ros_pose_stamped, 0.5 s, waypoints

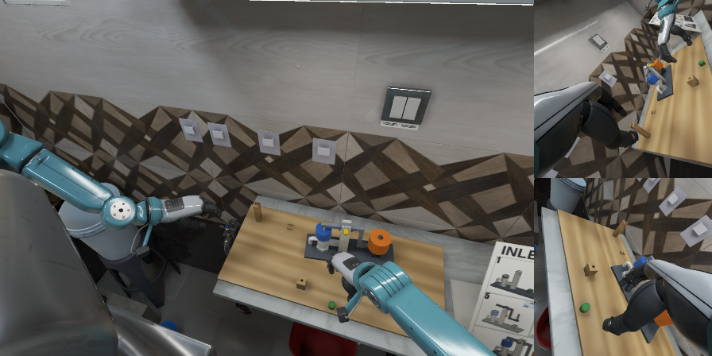R 400 -273 102, 0 -1 -100, 78 62 0, 65, tips 15 7 125, 24 87 126, 6 87 125. L 427 82 199, 36 -22 -91, -57 71 -40, 20, tips 15 -23 124, 15 -72 126, 7 -43 74. Base. Camera 57 -273 848, 62 29 -73, 33 -94 -9
right_pose: {position: {x: 0.4002, y: -0.2733, z: 0.1019}, orientation: {x: 0.435, y: 0.900, z: -0.002, w: 0.003}}
right_gripper: {position: 0.0653}
right_thumb: {thumb_x: 0.0150, thumb_y: 0.0067, thumb_z: 0.1245}
right_index: {index_x: 0.0236, index_y: 0.0870, index_z: 0.1257}
right_middle: {middle_x: 0.0060, middle_y: 0.0868, middle_z: 0.1253}
left_pose: {position: {x: 0.4268, y: 0.0823, z: 0.1986}, orientation: {x: -0.338, y: 0.916, z: -0.171, w: 0.132}}
left_gripper: {position: 0.0199}
left_thumb: {thumb_x: 0.0154, thumb_y: -0.0225, thumb_z: 0.1244}
left_index: {index_x: 0.0151, index_y: -0.0717, index_z: 0.1257}
left_middle: {middle_x: 0.0066, middle_y: -0.0430, middle_z: 0.0737}
base: {forward: 0.0000, left: 0.0000, turn_left: 0.000}

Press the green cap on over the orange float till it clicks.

right_pose: {position: {x: 0.3706, y: -0.2582, z: 0.0575}, orientation: {x: 0.424, y: 0.906, z: -0.001, w: 0.000}}
right_gripper: {position: 0.0655}
right_thumb: {thumb_x: 0.0147, thumb_y: 0.0064, thumb_z: 0.1246}
right_index: {index_x: 0.0236, index_y: 0.0872, index_z: 0.1257}
right_middle: {middle_x: 0.0059, middle_y: 0.0873, middle_z: 0.1253}
left_pose: {position: {x: 0.4271, y: 0.0825, z: 0.1982}, orientation: {x: -0.338, y: 0.916, z: -0.171, w: 0.132}}
left_gripper: {position: 0.0202}
left_thumb: {thumb_x: 0.0158, thumb_y: -0.0224, thumb_z: 0.1243}
left_index: {index_x: 0.0150, index_y: -0.0715, index_z: 0.1256}
left_middle: {middle_x: 0.0066, middle_y: -0.0431, middle_z: 0.0739}
